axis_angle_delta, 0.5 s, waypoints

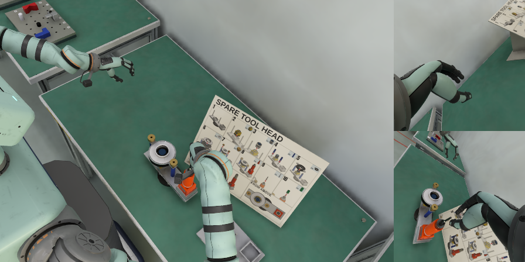R 425 -142 252, 0 9 -100, 56 82 8, 8, tips 13 25 105, 13 54 105, 5 37 62. L 478 288 212, 40 -20 -89, -88 19 -43, 34, tips 13 -16 105, 20 -62 106, 5 -62 105. Base. Camera 88 -429 1080, 42 36 -83, 75 -65 10

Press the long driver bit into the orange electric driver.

right position: 0.0 0.0 0.0; gripper: 8.1; thumb: 0.0 -3.5 -0.1; index: 0.6 3.4 0.0; middle: 0.0 4.8 4.4
left position: 0.0 0.0 0.0; gripper: 3.4; thumb: 0.0 0.0 0.0
base: 0.0 0.0 0.0
